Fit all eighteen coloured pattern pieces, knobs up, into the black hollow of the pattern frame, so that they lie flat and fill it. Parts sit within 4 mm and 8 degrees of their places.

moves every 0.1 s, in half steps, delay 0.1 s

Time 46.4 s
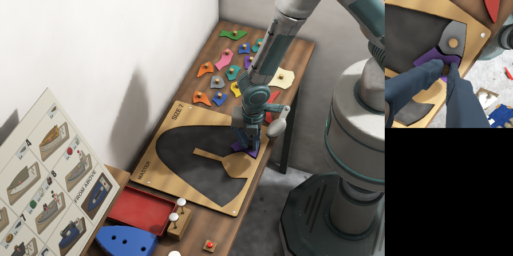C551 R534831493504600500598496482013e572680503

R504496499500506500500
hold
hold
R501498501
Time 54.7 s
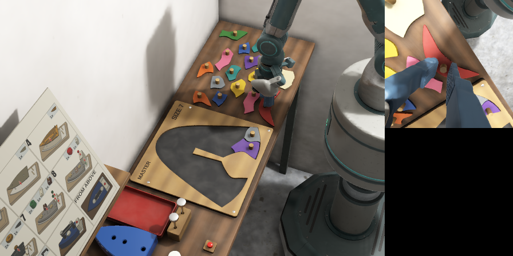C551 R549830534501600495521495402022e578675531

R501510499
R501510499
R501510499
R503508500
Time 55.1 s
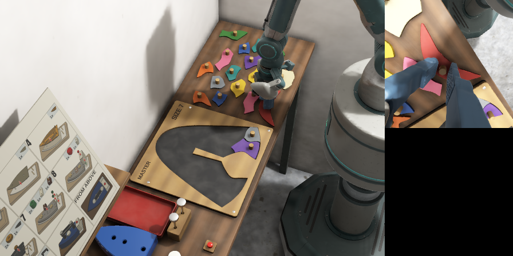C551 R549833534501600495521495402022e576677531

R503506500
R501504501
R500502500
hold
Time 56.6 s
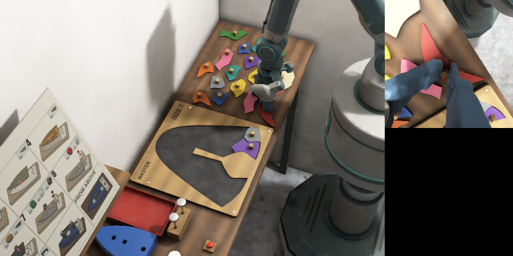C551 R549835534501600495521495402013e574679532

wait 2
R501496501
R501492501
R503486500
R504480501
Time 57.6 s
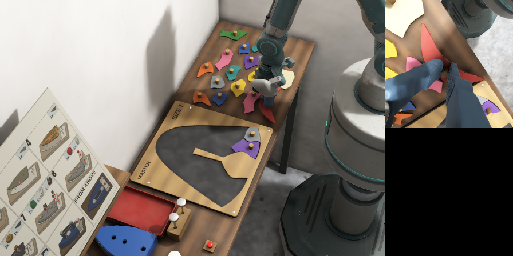C551 R549829534501600495521495402013e579675531

R503486500
hold
hold
hold
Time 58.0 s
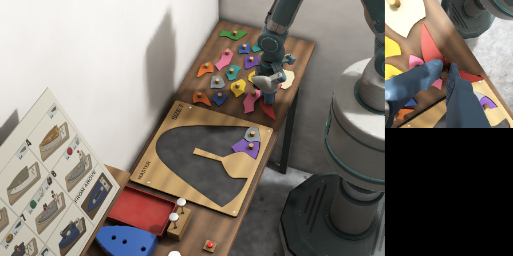C551 R550826534501600495521495402013e582673530

hold
hold
R501498499
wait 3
R491494497
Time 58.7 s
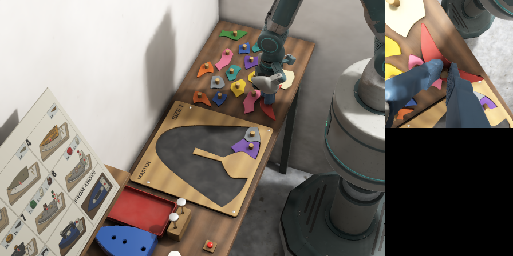C551 R549826534501600495521495402013e582673530

R476488493
R456492488500502500500
R439498482500504500500
R421500475500506500500
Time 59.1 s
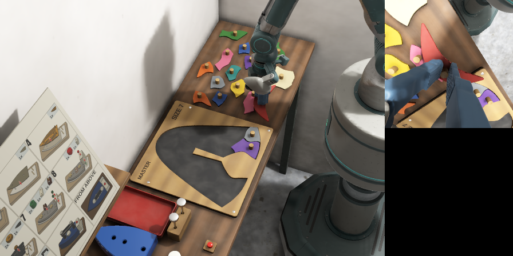C551 R542825532502600495520495402013e581674529

R409498472499506501500
R408498471500506503500
R411496468500506503500
R413496462499506501500
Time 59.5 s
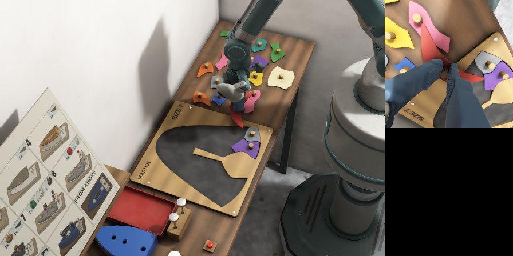C551 R523826526502600495515495401013e572679525

R415496461499506501500
R415498461499506501500
R412498461500506503500
R413498460500504503500
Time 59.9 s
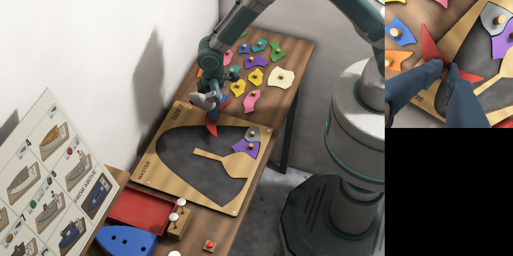C551 R503825517502600495511495401013e563686520

R416494457499504501500
R415494455497506503500
R412494455499506504500
R422496459500506503500
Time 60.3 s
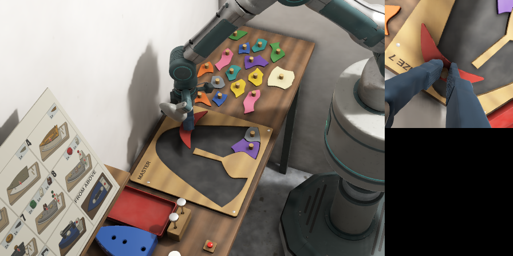C551 R484825508501600495507495400013e555695515

R436496465
R455500475499502501500
R472506483499502501500
R489514492
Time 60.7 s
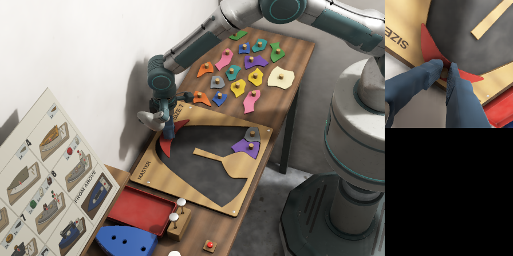C551 R470825501501600495504495400013e548704511

R500518497
R504516501
R503510503
R501506501
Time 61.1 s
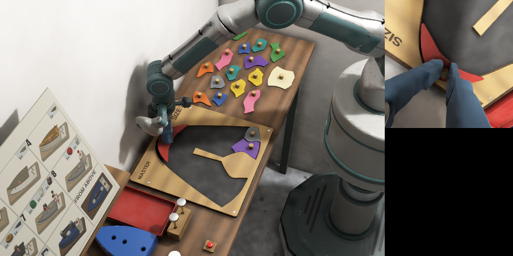C551 R470829500500600495504495400013e546708511

R503504500
hold
hold
hold
hold
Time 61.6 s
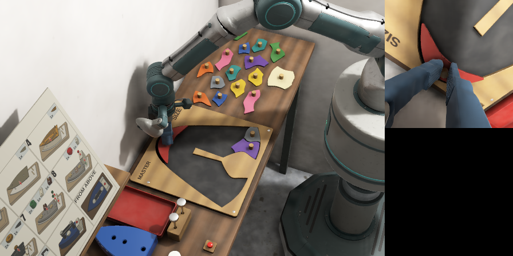C551 R470831500500600495504495400013e545708511

hold
R503496503
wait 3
R504496501
R504498501
R503500503
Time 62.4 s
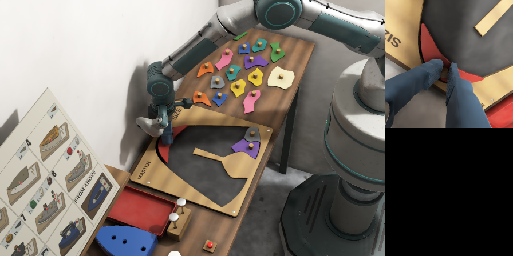C551 R470831500500600495504495400013e546708511

hold
R501502501
R503502500
R504504501
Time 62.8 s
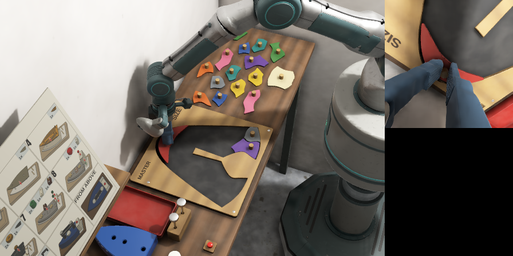C551 R470831500500600495504495400013e545709511

R504504501
R501502501
hold
R499496501
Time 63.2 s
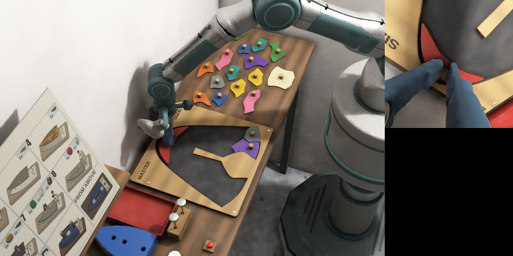C551 R470833500500600495504495400013e545709511

R497496503
R496498504
R497498506
R499498504
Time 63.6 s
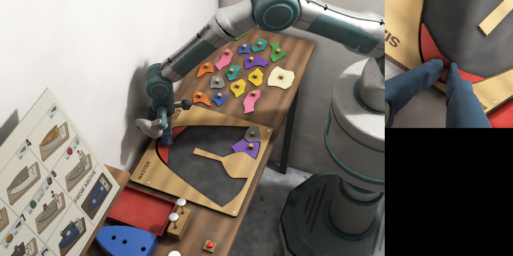C551 R469833501500600495504495400013e544710511

R499496501
R499496501
hold
R501498501
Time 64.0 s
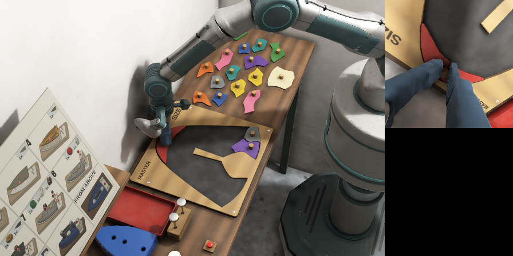C551 R468833501500600495504495400013e544711511

hold
R501498501
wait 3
R501496501
R500496500500502500500
R500496500
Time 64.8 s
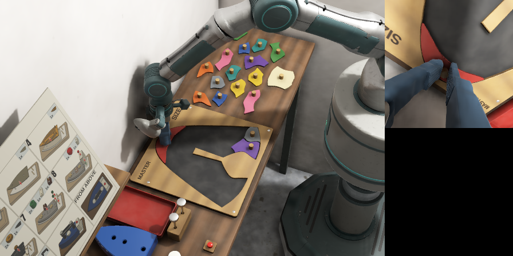C551 R468833501500600495504495400013e544711511

R500496500
R500496500
hold
hold
hold
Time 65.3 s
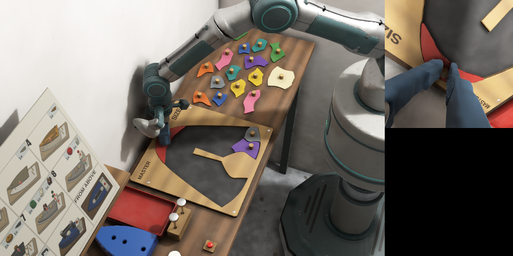C551 R467833501501600495503495400013e543711511

R500498500500500500514
R500498500500500500505
hold
hold
hold
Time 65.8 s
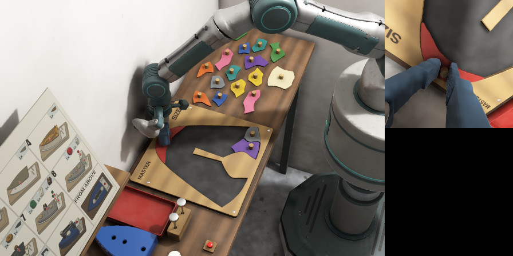C551 R467833501501600495503495400018e543712511

R504496499
R504492496
R503484497
R501476501
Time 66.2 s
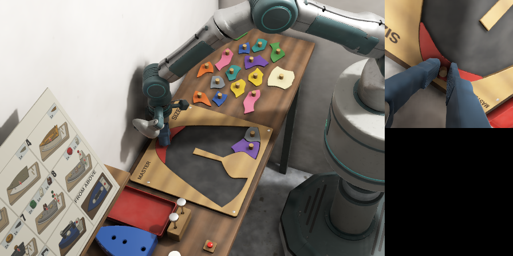C551 R467832501501600495503495400018e544711511

R501470504
R503468503
R501478501
hold
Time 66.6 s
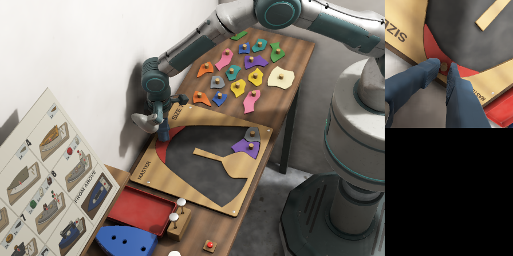C551 R467827501500600495503495400018e545708511

hold
hold
R509490511500502500504
R514482525499506501500
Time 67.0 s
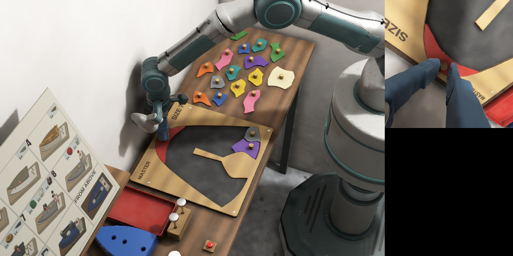C551 R467827501501600495503495400018e545708511

R524484544499512501500
R534492559501516501500
R543498570500518500500
R550496577500522500500
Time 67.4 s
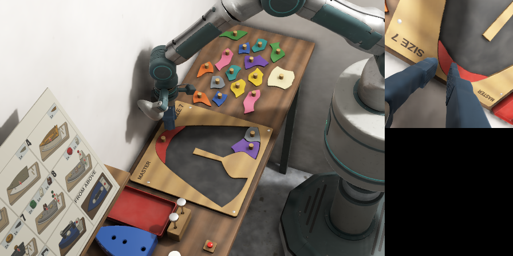C551 R473825511499600495493495400022e549703516

R554496582501524499500
R554496582501522499500
R556498580500522500500
R557498582500522500500
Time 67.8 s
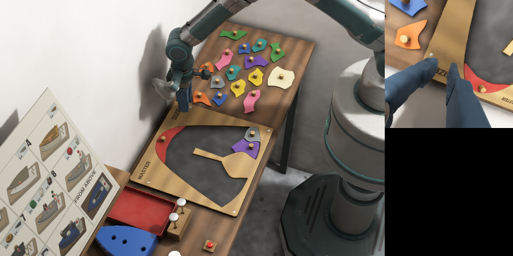C551 R484824529499600494476494403022e554696525

R559498580501522499500
R560498579501524499500
R561500575501524499500
R561498572503522500500
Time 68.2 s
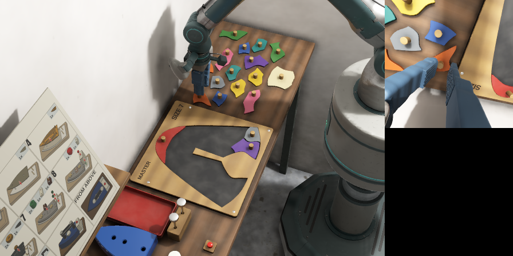C551 R496825547498600495459494409022e560691534

R561496569503522500500
R561496566500522500500
R564496566500524500500
R567496566501524499500
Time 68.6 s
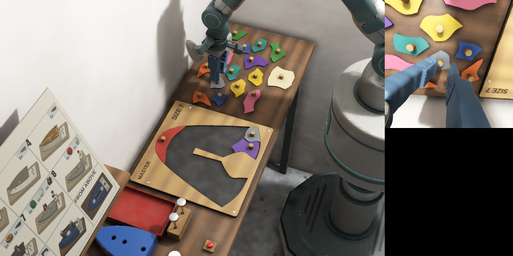C551 R510825562496600495444494417022e567686542

R568498565501522499500
R567500563501522499500
R568500559501522499500
R567498555501522499500
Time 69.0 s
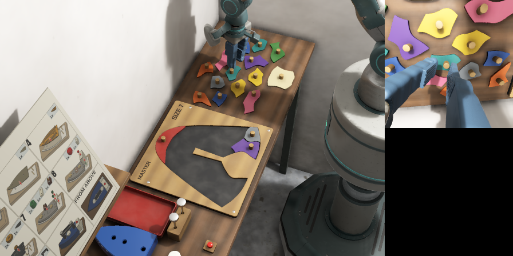C551 R524825576496600496430494428022e575683550

R560498545501520499500
R553498535501518499500
R538500524501512499500
R524504515501508499500
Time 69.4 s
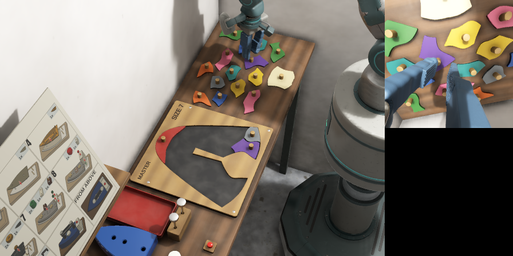C551 R537825585495600496421494439022e581681556

R511510508
R504514504
R500514500
R500510497
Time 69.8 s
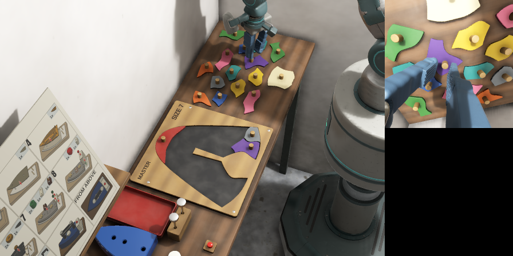C551 R539828587496600497419495441022e581682558

R500506497
hold
R500500500
hold
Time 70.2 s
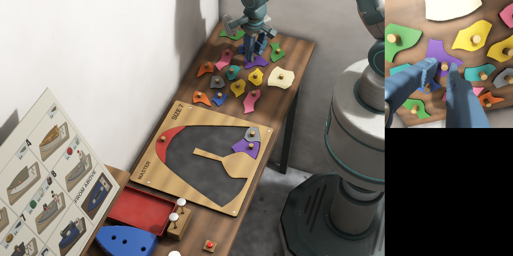C551 R538829587496600497419495441022e580683559

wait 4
R501498496
hold
hold
hold
R499498499
R497502500
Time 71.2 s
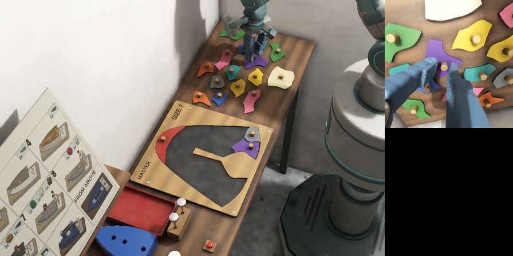C551 R538829587496600497419495441022e580683559

R496506501
R499508501
R500508500
R501510499
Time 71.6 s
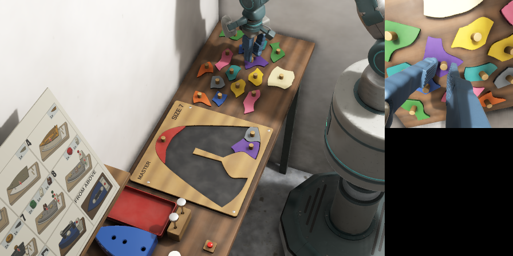C551 R537831587496600497419495441022e579685560

R501510499
R501508499
R501504499
R504504499
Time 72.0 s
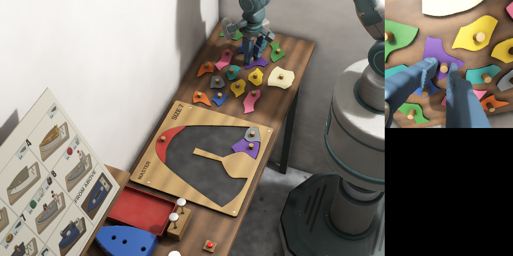C551 R537833588496600497419495441022e577686561

hold
R503502497
hold
R500500497
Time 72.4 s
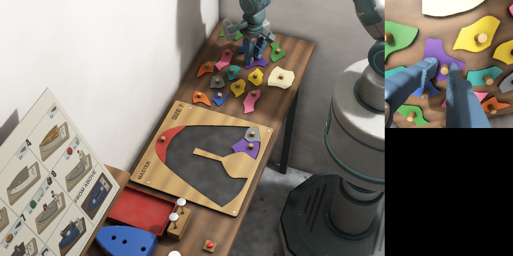C551 R538835588496600497419495441022e577687561

R501498499
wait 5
R501500499500500500488
hold
hold
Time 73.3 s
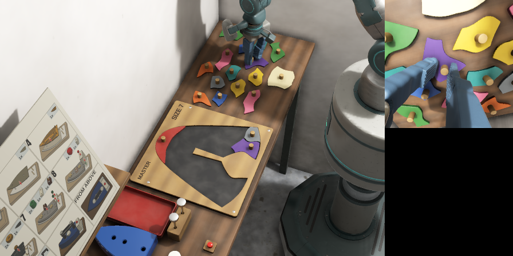C551 R538835588496600497419495441021e577687561

R500500497501500501495
hold
hold
hold
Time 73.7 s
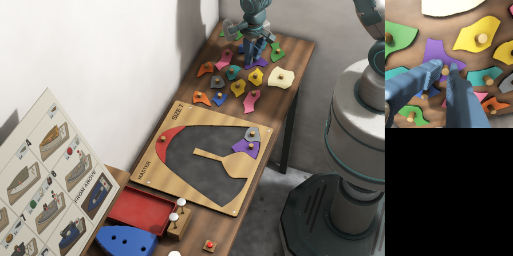C551 R538835587495600497419495441013e577687561

R501496499
R500492497
R500482497
R501472499
R501466499
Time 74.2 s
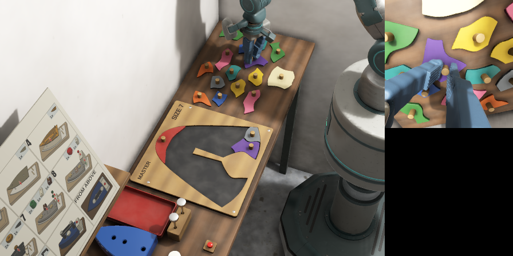C551 R538832587495600497419495441013e578686560

R500466497
R497474492499496499500
R493482484500490500500
R489490472500484500500
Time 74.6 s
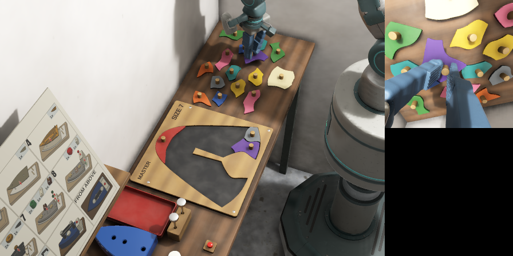C551 R537826586496600497421495439013e581682558

R487494459500476500500
R484496451500470500500
R481498445499466501500
R478498442499464501500
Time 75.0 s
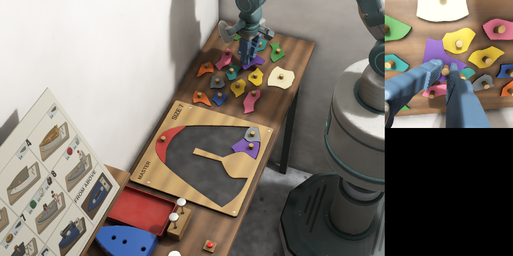C551 R534826578497600497434495425013e580681553

R477496441499464501500
R478494442499464501500
R480496441499464501500
R483498441497464500500
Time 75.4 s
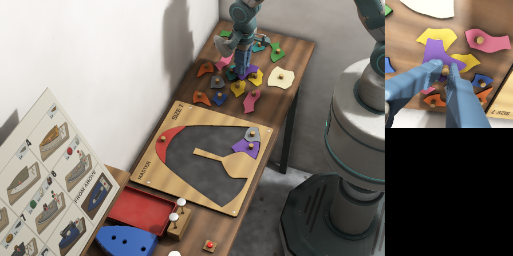C551 R529825565497600496457495410013e577680547

R484498442499464499500
R484498442499464501500
R485498441499464501500
R487498439499466501500
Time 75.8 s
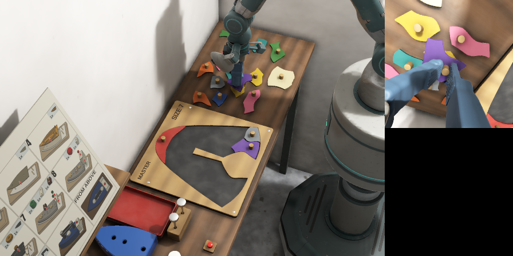C551 R525825552499600495484494401013e574680540

R487498439497466500500
R488498441499464499500
R488496441500464500500
R491496441499464501500
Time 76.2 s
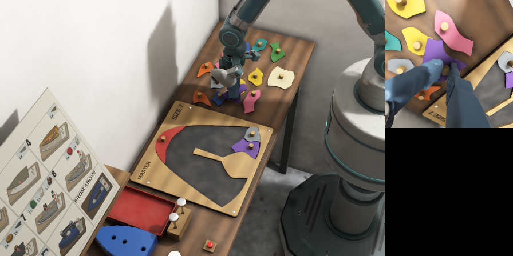C551 R521826539501600494511494401013e571681533

R495496439497464500500
R495496436497464500500
R494498435499464501500
R494498435499464501500
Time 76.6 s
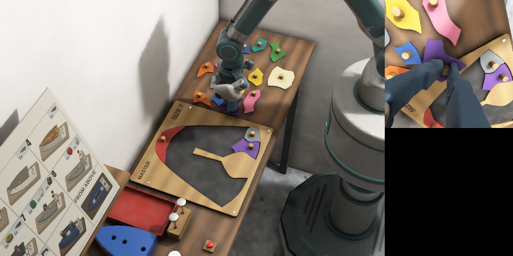C551 R520825525502600494538494408013e570681525

R493498436499464499500
R494496438499464499500
R495496439499464501500
R498498439499466501500
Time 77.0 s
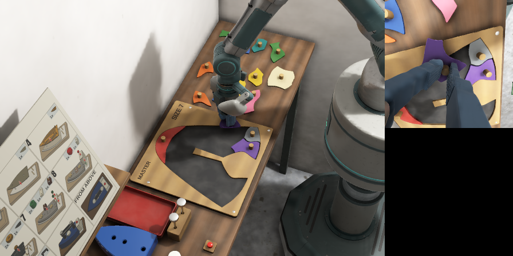C551 R518825511504600495562494422013e568682517

R500498441497466500500
R501498439499464499500
R500496438499464499500
R501496436499464501500
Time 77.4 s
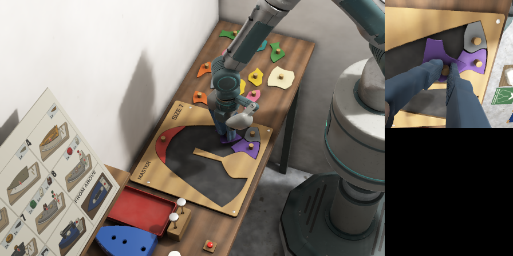C551 R517825497506600496581493441013e568683510

R501496439499464501500
R502498438499464499500
R502498438499464499500
R504498439499464501500
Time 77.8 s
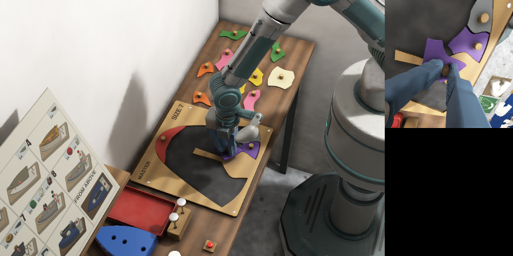C551 R517825483507600497594493466013e568684502

R507498442499464501500
R508496441499466499500
R510494439499466499500
R510496445499468501500
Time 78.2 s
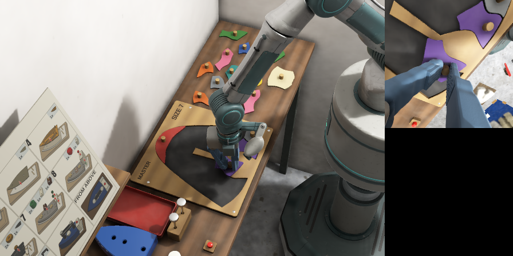C551 R518825470508600499599492492013e568686494

R508498455499474501500
R505498469499482499500
R504502482499488499500
R504512493500494500500
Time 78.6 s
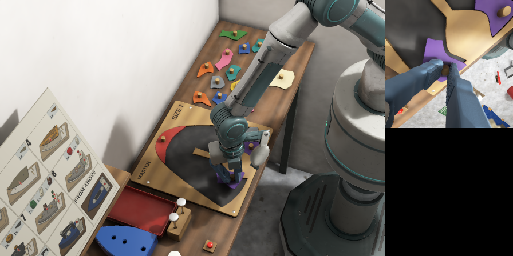C551 R519825461508600500599492510013e569688488

R504520499
R503518500
R500514500
R500508500
